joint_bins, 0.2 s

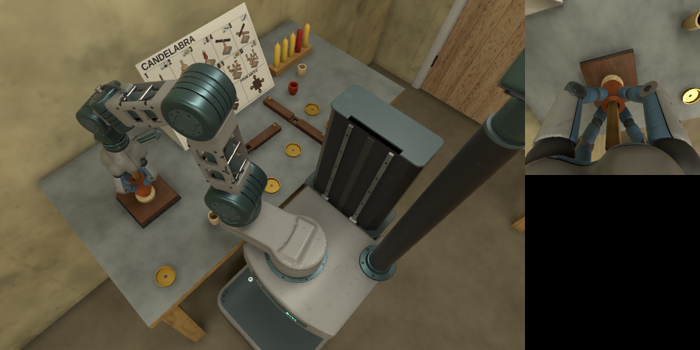R joints 75 -7 3 122 -2 55 -98, 225 -438 118, 1 1 -100, 85 52 2, 29, tips 0 -24 157, 25 0 157, 0 25 157, -23 0 157. Torso joints 595. Base. Camera 330 137 938, -37 -36 -86, -71 71 1

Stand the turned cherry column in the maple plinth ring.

128 128 128 128 128 128 128 63 128 122 128 134 128 128 128 134 128 121 128 128 128 128 128 128
